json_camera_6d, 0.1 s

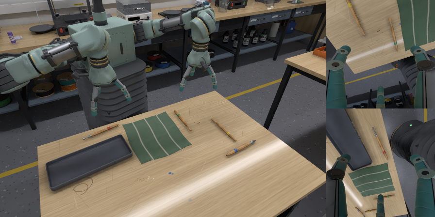R -215 -32 797, 0 79 61, 37 -57 74, 142, tips 0 -82 147, 71 41 147, -71 41 147. L 144 -114 899, 0 79 61, -81 36 -47, 142, tips 0 82 147, 71 -41 147, -71 -41 147. Base. Camera 628, 0 -79 -61
{"right": {"position": [-0.215, -0.032, 0.797], "rotation": [-0.931, -0.225, 0.288, 0.365, -0.570, 0.736], "gripper": 0.142, "thumb": [0.000, -0.082, 0.147], "index": [0.071, 0.041, 0.147], "middle": [-0.071, 0.041, 0.147]}, "left": {"position": [0.144, -0.114, 0.899], "rotation": [0.593, 0.492, -0.638, -0.805, 0.363, -0.469], "gripper": 0.142, "thumb": [0.000, 0.082, 0.147], "index": [0.071, -0.041, 0.147], "middle": [-0.071, -0.041, 0.147]}, "base": [0.000, 0.000, 0.000]}

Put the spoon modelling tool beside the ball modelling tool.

{"right": {"position": [-0.224, -0.023, 0.800], "rotation": [-0.982, -0.118, 0.149, 0.190, -0.601, 0.776], "gripper": 0.142, "thumb": [0.000, -0.082, 0.147], "index": [0.071, 0.041, 0.147], "middle": [-0.071, 0.041, 0.147]}, "left": {"position": [0.132, -0.099, 0.897], "rotation": [0.565, 0.505, -0.653, -0.825, 0.346, -0.446], "gripper": 0.142, "thumb": [0.000, 0.082, 0.147], "index": [0.071, -0.041, 0.147], "middle": [-0.071, -0.041, 0.147]}, "base": [0.000, 0.000, 0.000]}
